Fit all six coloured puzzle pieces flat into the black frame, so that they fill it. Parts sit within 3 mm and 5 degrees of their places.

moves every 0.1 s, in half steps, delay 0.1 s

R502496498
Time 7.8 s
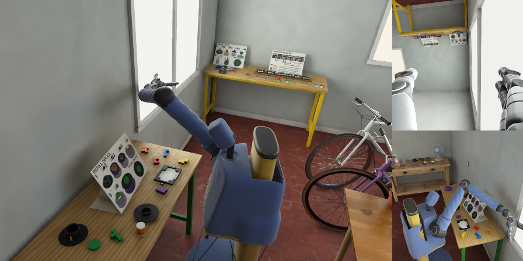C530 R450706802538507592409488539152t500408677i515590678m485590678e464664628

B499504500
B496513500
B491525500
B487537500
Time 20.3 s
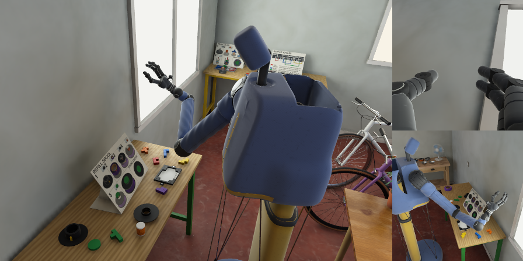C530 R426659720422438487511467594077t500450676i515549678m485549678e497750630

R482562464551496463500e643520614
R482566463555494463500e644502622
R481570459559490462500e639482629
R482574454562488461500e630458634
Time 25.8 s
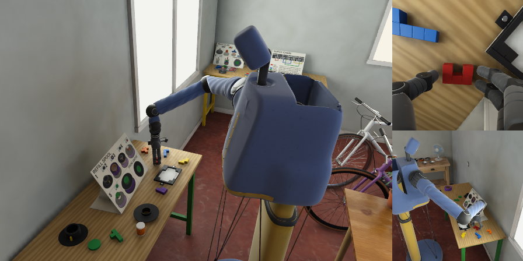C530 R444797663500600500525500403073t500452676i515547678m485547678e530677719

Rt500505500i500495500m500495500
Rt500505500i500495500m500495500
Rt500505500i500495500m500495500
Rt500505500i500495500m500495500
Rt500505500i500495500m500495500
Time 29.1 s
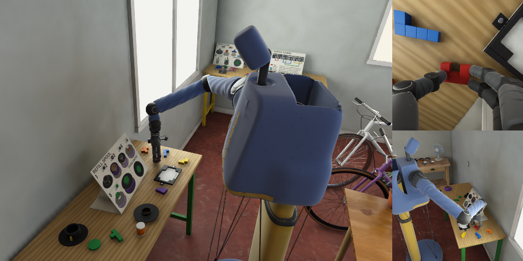C530 R444794663500600500525500403042t500467676i515532677m485532677e530676720

Rt500504500i500498500m500498500
Rt500499500i500501500m500501500
R502498498t500498500i500502500m500502500
Rt500496500i500503500m500503500
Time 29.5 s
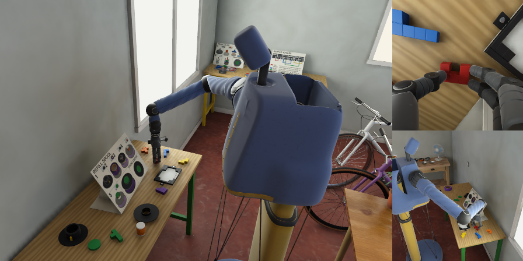C530 R445795663500600500525500403043t500467676i515533678m485532678e530677720

Rt500495500i500504500m500504500
Rt500485500i500512500m500512500
Rt500482500i500513500m500513500
Rt500483500i500510500
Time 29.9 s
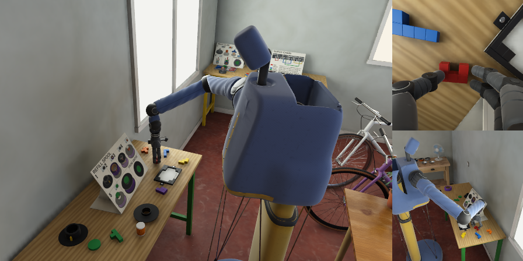C530 R444795663500600500525500403060t500458676i515541678m485541678e530677720

Rt500488500
hold
R500498502t500497500
R499498506t500500501
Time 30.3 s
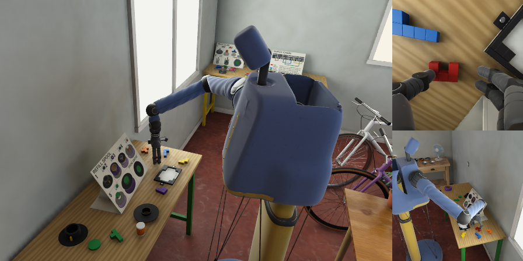C530 R444796663500600500525500403081t500444676i515547678m485547678e530677720

R501496504t500502500
Rt500503500
Rt500504500
R502498498t500504500
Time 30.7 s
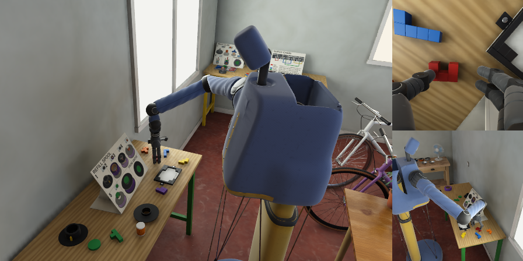C530 R444795664500600500525500403080t500445676i515548678m485548678e530676720

Rt500504500
Rt500504500
Rt500504501
hold
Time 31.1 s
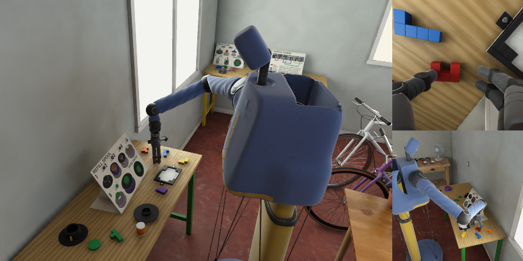C530 R444796664500600500525500403076t500449676i515548678m485548678e530676720

hold
Rt500502500
hold
R502494500t500501500
R500488502
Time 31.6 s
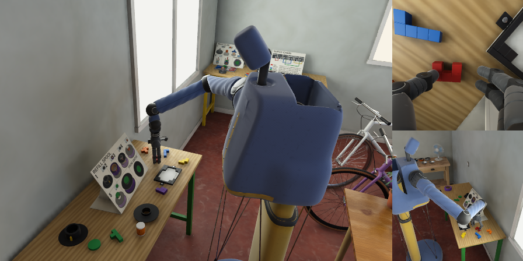C530 R444795665500600500525500403073t500452677i515548678m485548678e530676720

R498486512
R492490528t500499500
R491500530
R495514519498500498500
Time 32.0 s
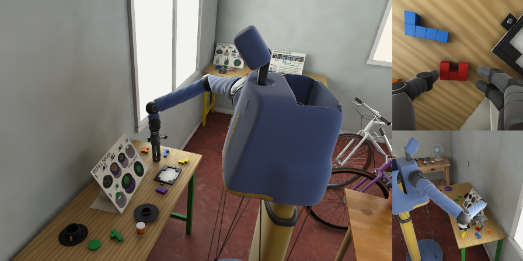C530 R443794670500600500525500403073t500452677i515548678m485548678e531675720

R499520506
R500516500
R502506498
hold
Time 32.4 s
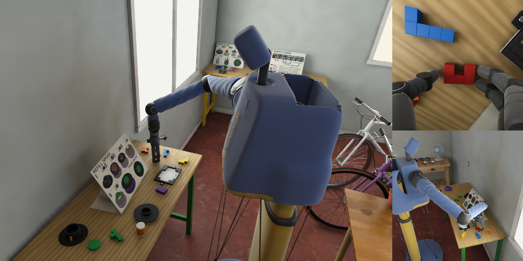C530 R442798671501600499525499403074t500451677i515548678m485548678e531677720

hold
hold
Rt500505499i500495500m500495500
hold
Rt500505500i500495500m500495500
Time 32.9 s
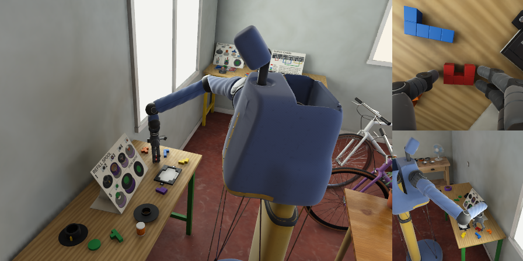C530 R442798671501600499525499403072t500452677i515547678m485547678e531676720

Rt500505500i500495500m500495500
Rt500505500i500495500m500495500
Rt500505500i500495500m500495500
Rt500499500i500495500m500495500
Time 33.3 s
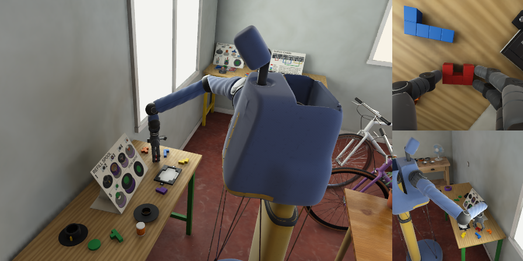C530 R442798671500600499525499403059t500459676i515541678m485541678e531676720

Rt500504500i500497500m500497500
R502498498t500510498i500494499m500494499
Rt500516497i500491498m500492498
R502494498m500491498
R502486498t500515497i500489498m500489498
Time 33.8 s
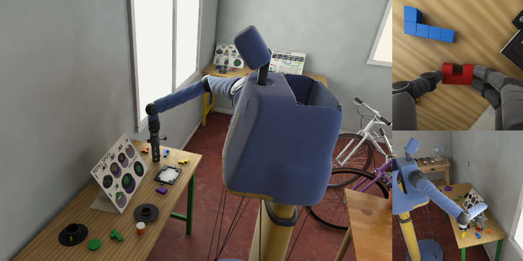C530 R442798671501600499525499403056t500460676i515539678m485539678e531676720

R502476498
R502466498
R502462498
R502468498
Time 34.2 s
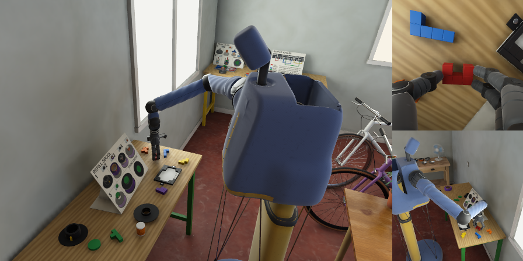C530 R442793671500600499525499403056t500461676i515539678m485539678e532675721

R501478496e498490502
Re496492501
hold
hold
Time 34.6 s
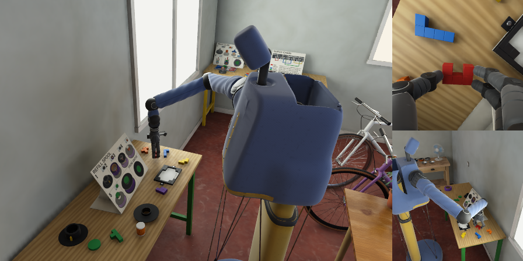C530 R442790670500600499525499403056t500461676i515539678m485539678e532672721

hold
R502482498502496502500
R505468493503492508500
R514462473505486519500
R526462451507478531500
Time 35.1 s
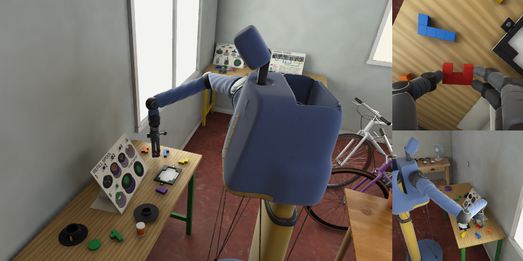C530 R442787670498600500528501404056t500461676i515539678m485539678e533671722

R532472436509470541500
R533484430508468545500
R537490419501460540500
R542494410497452531500
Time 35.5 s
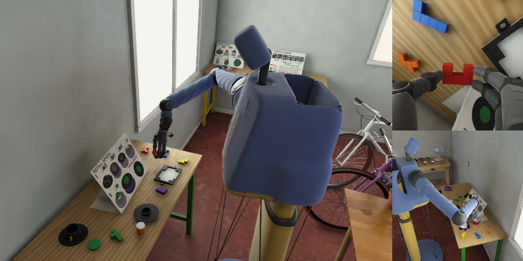C530 R447781658471596503544517412056t500461676i515539678m485539678e547665727

R541496404496446515500
R539498402499444494500
R532500410502452477500
R524502423509462468500e399554468
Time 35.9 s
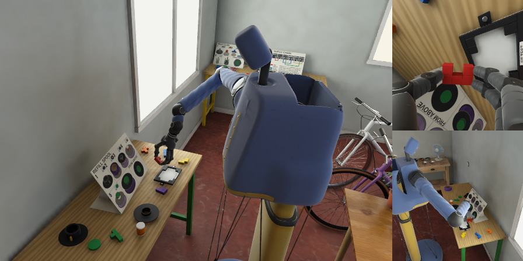C530 R456781638463592489572521434056t500461676i515539678m485539678e553664728

R519504434514468465500e375560456
R518508436518474464500e363564444
R518512440521476466500e357554435
R514522453520480474500e377530442
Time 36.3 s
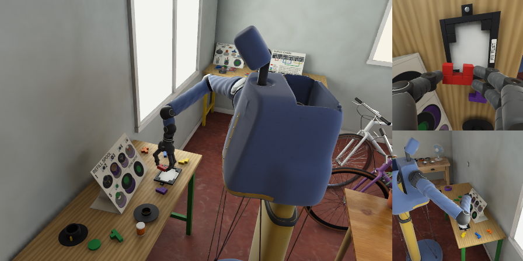C530 R462783622490599493590506458056t500461676i515539678m485539678e522679716

R510532466515484483500e407512455
R507532483509490490500e447502474
R505524493e478496490
R502510498e494494499
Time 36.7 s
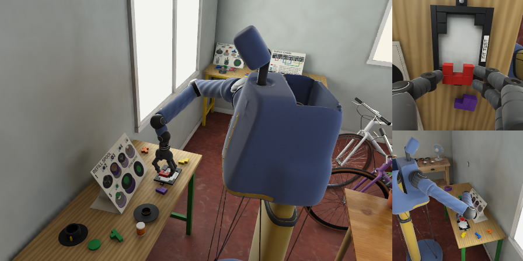C530 R464789616501600500595499467056t500461676i515539678m485539678e510681709

R502502498
hold
hold
hold
R502500498
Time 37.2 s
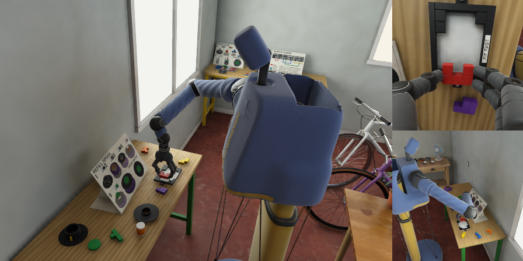C530 R464791616501600501595499468056t500461676i515539678m485539678e508680709

R504504497500498500500
R504508499e500492502
R504508499502498500500e496490503
R502506498e494490501
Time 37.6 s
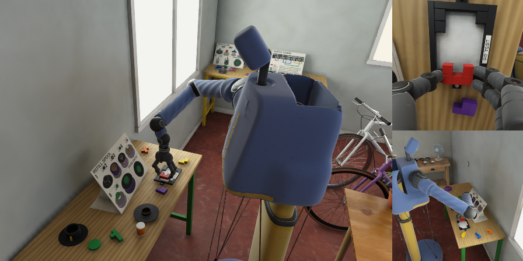C530 R464793616502600501595499468056t500461676i515539678m485539678e508680709

R504504497e496488503
R502502498e499486504
R502504498e499488504
R502504498e497486505
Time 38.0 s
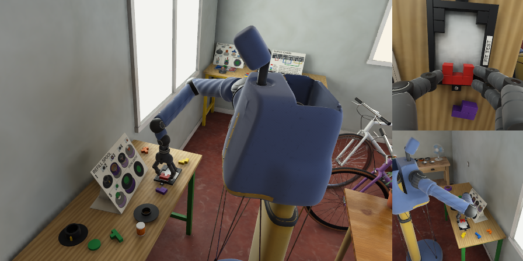C530 R464794616502600501595499469056t500461676i515539678m485539678e505677708

R502502498e496488503
R500502498e501492504
R502502498
hold
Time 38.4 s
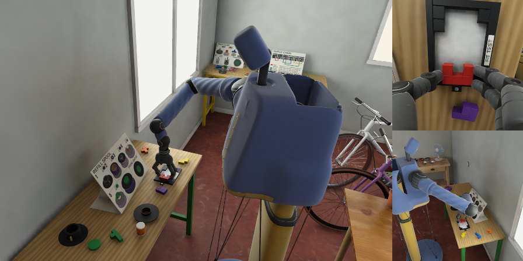C530 R464796616502600501595499469056t500461676i515539678m485539678e504676708

hold
R502498498t500510498i500492499m500492499
Rt500503500i500498500m500498500
Rt500499500i500501500m500501500
Rt500498500i500502500m500502500
Rt500497500i500503500m500503500
hold
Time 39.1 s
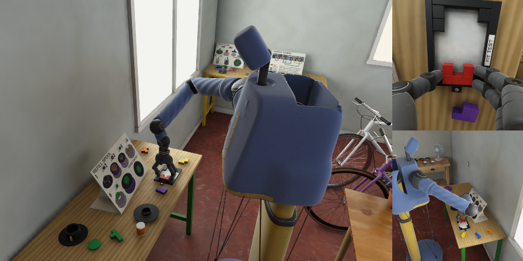C530 R464796616502600501595499469059t500459677i515541678m485541678e504676708

Rt500498500
hold
Rt500499500
hold
hold
R502496498
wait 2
R502494498
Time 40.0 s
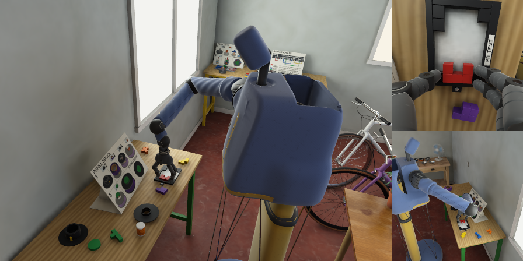C530 R464796616502600501595499469064t500456677i515543678m485543678e504676708

R502480498e499478508
R501464496500496502500t500504500i500496500m500496500e493460509
R502458486497478505500i500497500m500497500e497462509
R503460471493456505500t500503500i500497500m500497500
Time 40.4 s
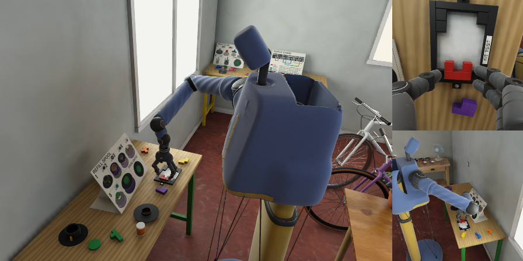C530 R464791616500600501596500472061t500458677i515541678m485541678e502672709

R502472461493442507500t500504499i500496499m500497499
R501486455493432509500t500501500i500499500m500499500
R500494453495428509500
R500496453499428506500t500499500e480502487
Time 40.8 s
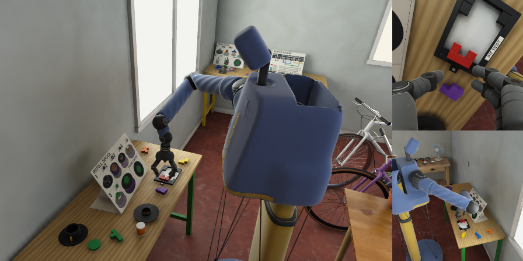C530 R464786606495600495597506524055t500461677i515539678m485539678e501670708

R500496453502428502500t500499500
R498498454506430499500
R499498456508436499500
R499498456510444496500e431492451
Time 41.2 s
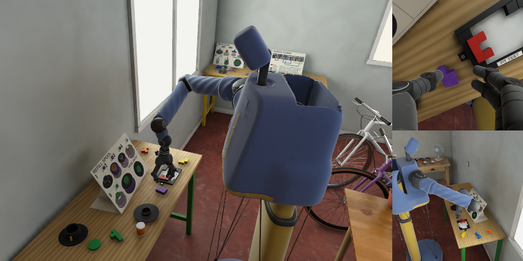C530 R464786597497600496571505570056t500460676i515539678m485539678e490671700

R501500459508454497500e426470447
R500504464506464497500e436466454
R502508473504478497500e458478468
R501510484502490498500e476488480
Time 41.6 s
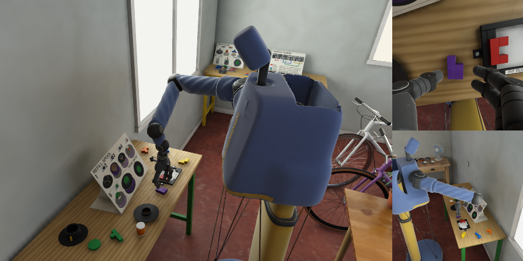C530 R464788590500600500550500587056t500460676i515539678m485539678e478666691

R503506491e493494495
hold
hold
hold
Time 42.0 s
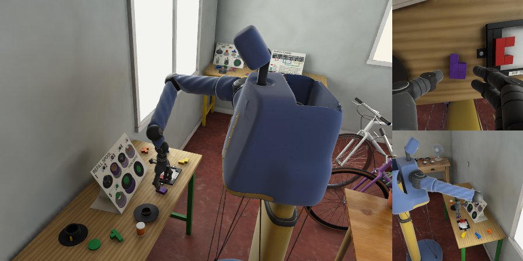C530 R464789589501600500548500588056t500460676i515539678m485539678e474665688

R502508498i500499500
R503520495t500504499i500497499m500497499
R503530495500498502500t500502500i500498500m500498500
R503534495t500504499i500496499m500496499
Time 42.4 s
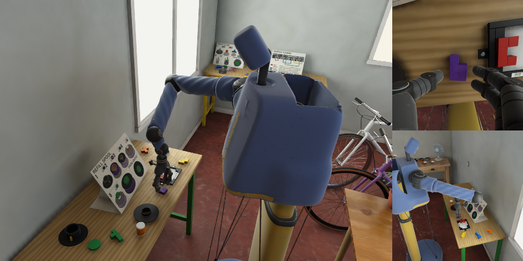C530 R464793588500600500547500588052t500462676i515537678m485537678e474668687

R504528497t500499500i500500501m500501500
R502518498500500500500m500500501
Rt500499501m500501501
R504500497
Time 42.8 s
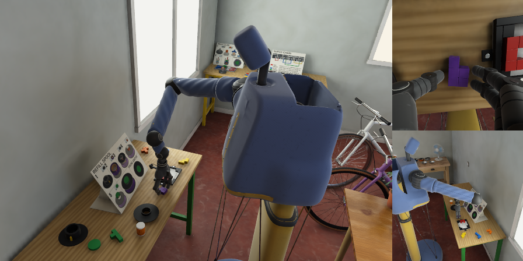C530 R464798588500600500547500588053t500462676i515537679m485537678e474671687

Rt500503501i500495500m500496500
Rt500505500i500494499m500495500
Rt500505500i500494500m500494500
Rt500506500i500494500m500494500
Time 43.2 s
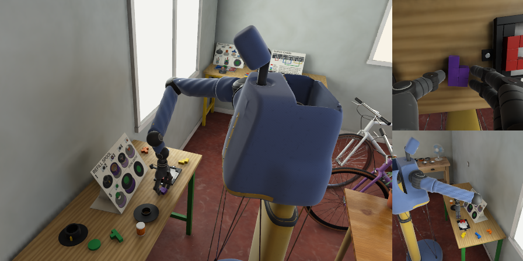C530 R464798588500600500547500588044t500466677i515532678m485533678e475671687

Rt500505500i500495500m500494500
Rt500505500i500494500m500494500
Rt500502499i500498499m500499499
Rt500507498i500495498m500496498
Rt500512496i500491497m500492497
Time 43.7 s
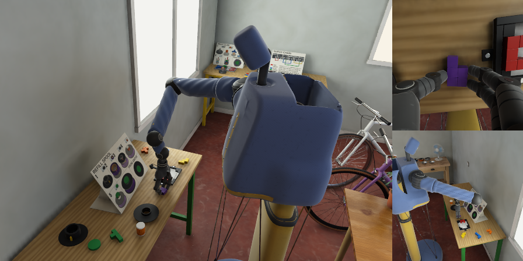C530 R464798588500600500547500588037t500469677i515528679m485529679e475671687

Rt500515495i500489497m500489497
R502496498
R502490498i500489497
R502482498t500513496
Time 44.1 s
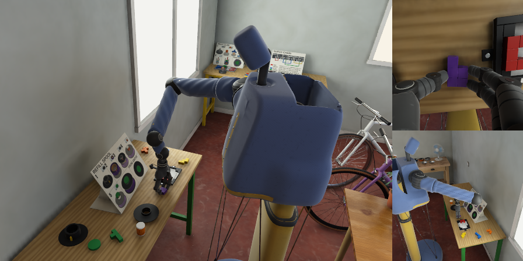C530 R464798588500600500547500588035t500471676i515528678m485529678e475671687

R502472498
R502464498
R502466498
R502474498
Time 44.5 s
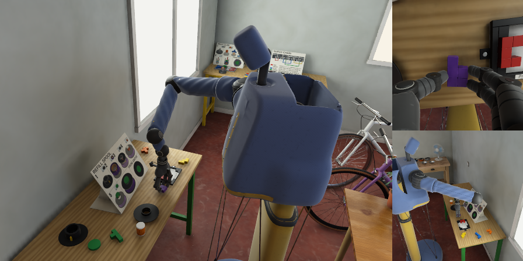C530 R464793588500600500547500588035t500471676i515528678m485529678e474668688

R502484500
hold
hold
hold
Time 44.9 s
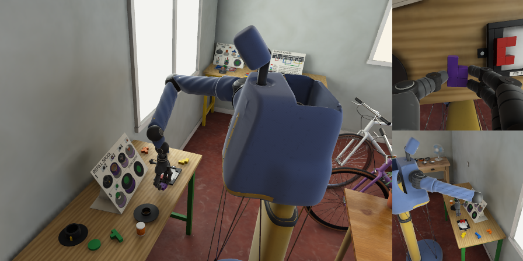C530 R464790588500600500547500588035t500471676i515528678m485529678e474666688

hold
R502486498498510500500
R502474500496520503500e515484520
R505470515491534506500e546480547
R507470529485548507500e579480574
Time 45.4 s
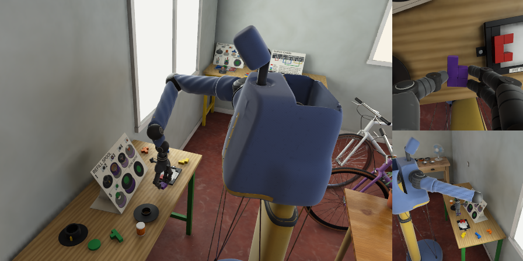C530 R464786589499600498556502583035t500471676i515528678m485529678e478663693

R509476541479556508500e609478591
R510484545475560510500e629484594
R510490545473564509500
R509492543473566507500
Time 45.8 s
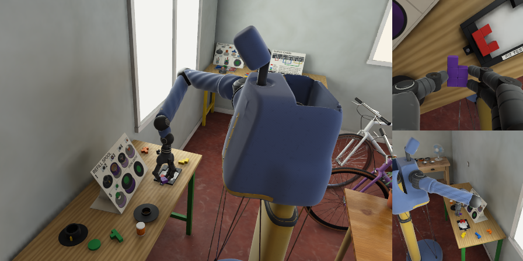C530 R465782598489598485585517550035t500471676i515528678m485529678e502660711

R509494541474566502500
R509496541474566500500
R507498539477566496500e605486543
R509498541481568493500e582482531
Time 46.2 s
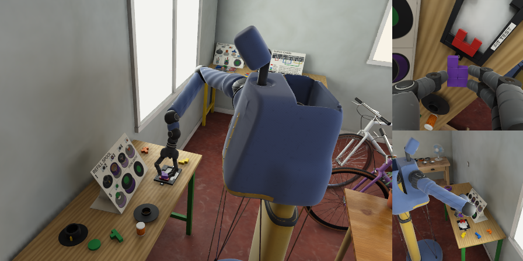C530 R467782607479595475598522499035t500471676i515528678m485529678e526659722

R509498539482568489500
R508500537484566487500
R506498537486566486500
R506496537488566486500
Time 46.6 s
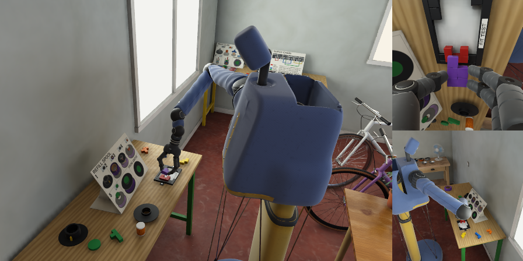C530 R468782615475593475588511454035t500471676i515528678m485529678e535657726

R506496537491566483500
R506498537494566479500e502490502
R506500536498566476500e481490497
R504500536502564473500
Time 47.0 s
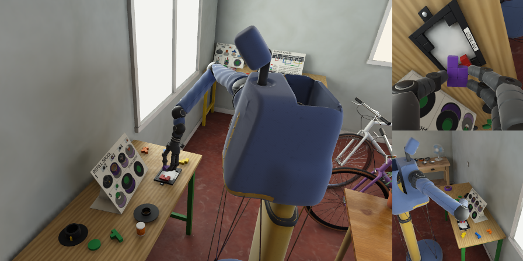C530 R469782625477596481549495413035t500471676i515528678m485529678e538655727

R502500538506564473500
R503500540508564472500
R505504540508560474500
R506510537509554478500
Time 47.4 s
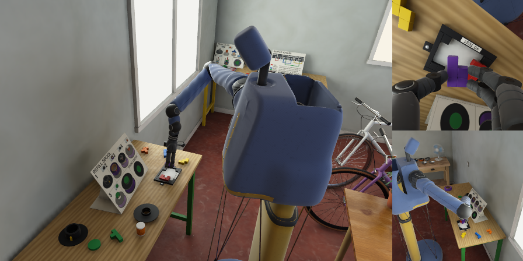C530 R469783633488599491507492401035t500471676i515528678m485529678e533655725

R505516530507544483500
R504520522506534489500e476504490
R502522512505522493500
R501520504502510498500
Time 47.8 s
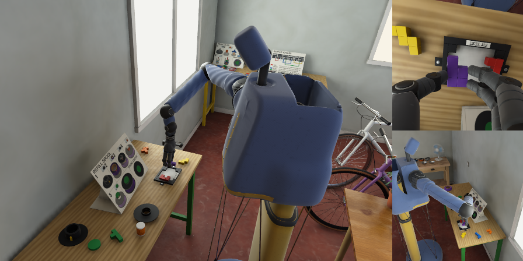C530 R470787641499600497472497404035t500471676i515528678m485529678e527656723

R502512498
hold
hold
hold
